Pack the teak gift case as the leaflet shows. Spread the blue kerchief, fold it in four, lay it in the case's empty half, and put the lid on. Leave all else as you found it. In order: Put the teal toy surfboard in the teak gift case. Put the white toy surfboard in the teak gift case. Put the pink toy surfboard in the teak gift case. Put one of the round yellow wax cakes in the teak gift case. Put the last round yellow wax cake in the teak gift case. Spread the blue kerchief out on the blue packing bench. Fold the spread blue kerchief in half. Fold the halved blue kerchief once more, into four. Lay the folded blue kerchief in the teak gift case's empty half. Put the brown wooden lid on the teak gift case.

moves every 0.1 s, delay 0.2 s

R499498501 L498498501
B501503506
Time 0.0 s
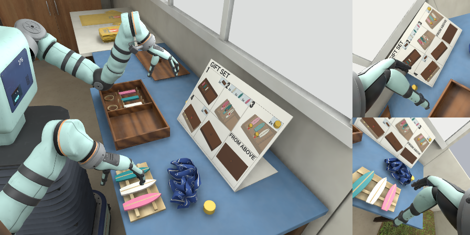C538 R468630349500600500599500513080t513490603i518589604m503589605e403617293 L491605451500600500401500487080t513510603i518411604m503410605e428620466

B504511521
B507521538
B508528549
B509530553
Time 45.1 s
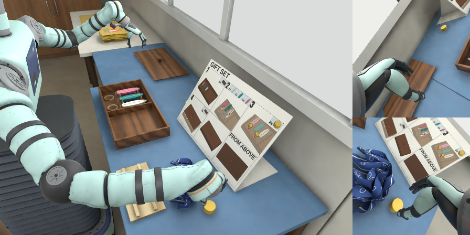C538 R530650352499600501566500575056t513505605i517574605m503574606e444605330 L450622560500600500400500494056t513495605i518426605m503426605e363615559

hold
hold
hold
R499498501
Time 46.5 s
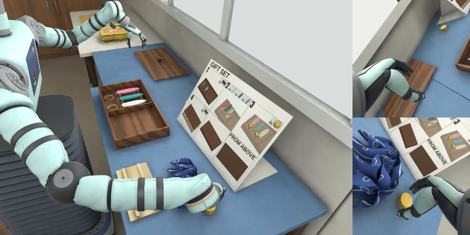C538 R530662352500600500567500574056t513505605i518574605m503574606e444610333 L450622560500600500400500494056t513495605i518426605m503426605e363615559

hold
Rt500503500i500497500m500497500
Rt500505500i500495500m500495500
Ri500495500m500495500
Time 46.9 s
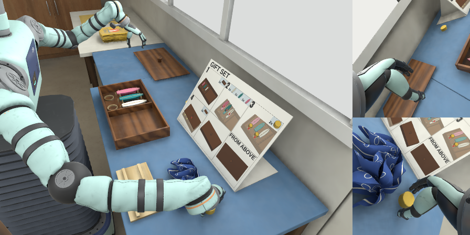C538 R530663352500600500567500574053t513506605i517572605m503572606e444611333 L449622560500600500400500494056t513495605i518426605m503426605e363615559

Rt500504500i500495500m500495500
Rt500504500i500495500m500494500
Rt500504500i500495500m500494500
Rt500504500i500495500m500494500
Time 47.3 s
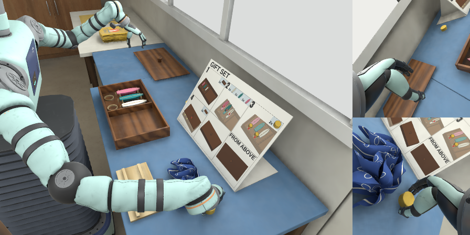C538 R530663352500600500567500574043t513511605i517567605m503566606e444611333 L450622560500600500400500494056t513495605i518426605m503426605e363615559

Rt500504500i500495500m500494500
Rt500504500i500495500m500494500
Rt500504500i500495500m500494500
Rt499500500i500499500m500499499
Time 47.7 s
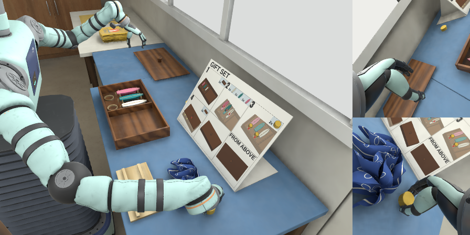C538 R530663352500600500567500574033t513515605i517561605m503559606e444611333 L449622560500600500400500494056t513495605i518426605m503426605e363615559

Rt500505499i500498499m500498499
Rt500510498i500496499m500498498
Rt501512498i500494499m500496499
hold
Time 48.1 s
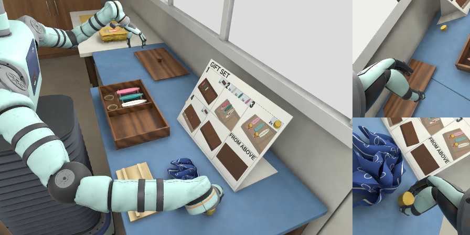C538 R530663352500600500567500574030t513516604i518560605m503558605e444611333 L450622560500600500400500494056t513495605i518426605m503426605e363615559

R499496501t501511498i500492499m501495499
R498486501
R497475501
R497467501
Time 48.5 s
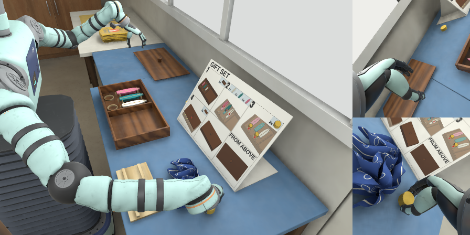C538 R530661353500600500567500574030t513516604i518559606m504558606e444610332 L450622560500600500400500494056t513495605i518426605m503426605e363615559

R497462503
R492464510500499500500
R486469517500497500500
R478479527500494500500
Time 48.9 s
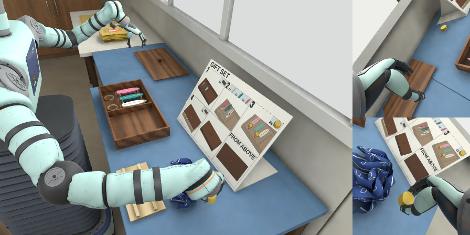C538 R527645356500600499566500575030t513516604i518559606m504558606e442603327 L450622560500600500400500494056t513495605i518426605m503426605e363615559

R471490536500491500500
R468496540501490500500
R467498540501490500500
R467499541501490501500
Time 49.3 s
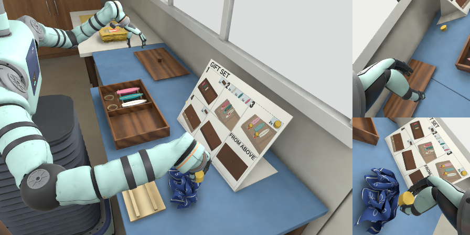C538 R515641371501600499556500583030t513516604i518559606m504558606e437601322 L449622560500600500400500494056t513495605i518426605m503426605e363615559

R467499541501490501500
R468499541501490501500
R468499541501490501500
R467499541501490500500
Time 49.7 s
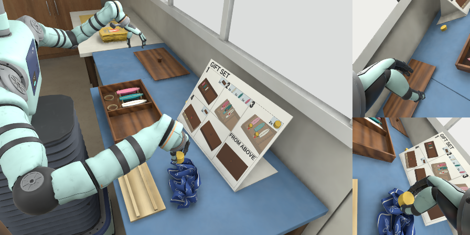C538 R501641389500600499543501590030t513516604i518559606m504558606e436601321 L449622560500600500400500494056t513495605i518426605m503426605e363615559

R467499541500490500500
R468498541500490501500
R468498541501490501500
R468499541501490500500
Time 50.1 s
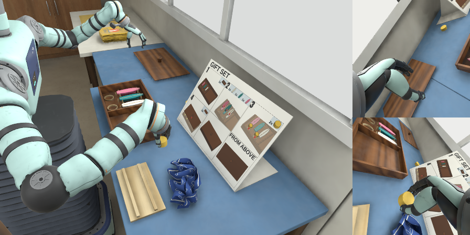C538 R487641407500600499529501596030t513516604i518559606m504558606e439603324 L449622560500600500400500494056t513495605i518426605m503426605e363615559

R468499541501491500500
R468498540501491500500e515515524
R467498540500490500500e516515527
R467498540500490501500t502511498i499493498e516513530
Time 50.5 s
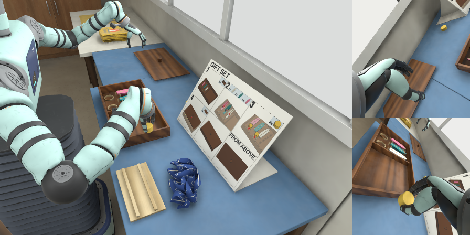C538 R472641425501600499515501599030t513516604i518559606m504558606e445608333 L449622560500600500400500494056t513495605i518426605m503426605e363615559

R468498540501490501500
R468499540501490500500
R468499540501491500500
R468498540501491500500
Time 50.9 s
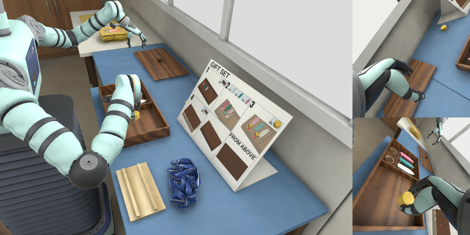C538 R458641443501600499500501600030t514516604i518559605m504558605e452613347 L449622560500600500400500494056t513495605i518426605m503426605e363615558

R468498539500490500500e511510544
R467498539500490500500
R468499539501491500500
R470502536501492501500
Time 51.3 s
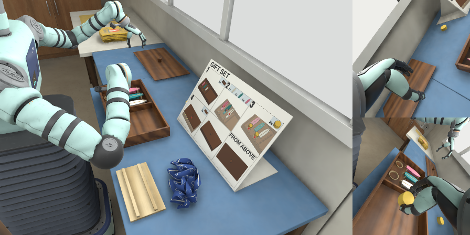C538 R444641461501600499486502599030t514516604i517559605m504558605e457617367 L449622560500600500400500494056t513495605i518426605m503426605e363615558

R473507533501493501500
R477514528501496500500
R480518523e487519525
R485517517t499512498m500496499
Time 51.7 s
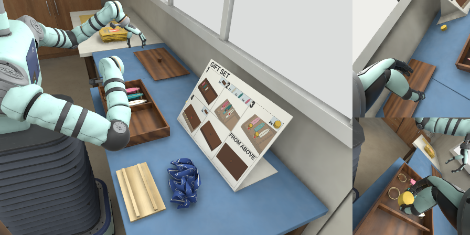C538 R433646475501600499477501597030t514516604i517559605m504558605e457620384 L449622560500600500400500494056t513495605i518426605m503426605e363615558

R490514511
R494507505
R498501501
R500499499
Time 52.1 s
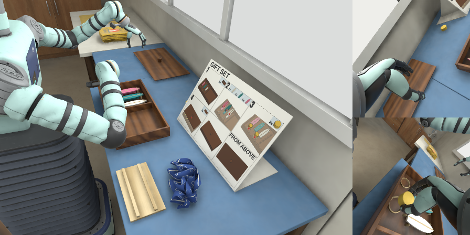C538 R429651480501600499478501597030t513516604i517559605m504558606e452626389 L449622560500600500400500494056t513495605i518426605m503426605e363615559

hold
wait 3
R500499497
hold
hold
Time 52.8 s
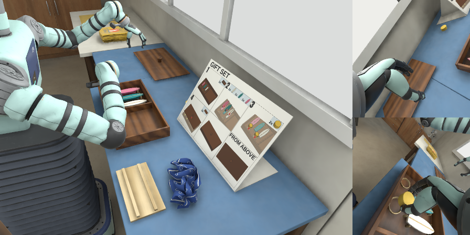C538 R429652480501600499478501597030t513516604i517559605m504558606e452626389 L449622560500600500400500494056t513495605i518426605m503426605e363615559

R499498499
hold
R499503499
R499510497
R500514497501500501500
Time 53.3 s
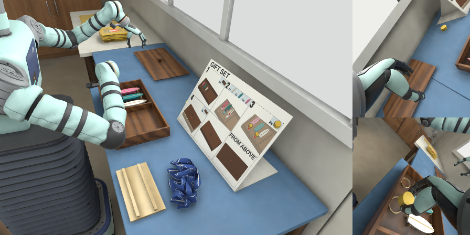C538 R429652479501600499478501597030t513516604i517559605m504558606e452626389 L449622560500600500400500494056t513495605i518426605m503426605e363615559

R500513498
R499512498500500500500
R499511498
R499507499t500506499i500496499m500498499
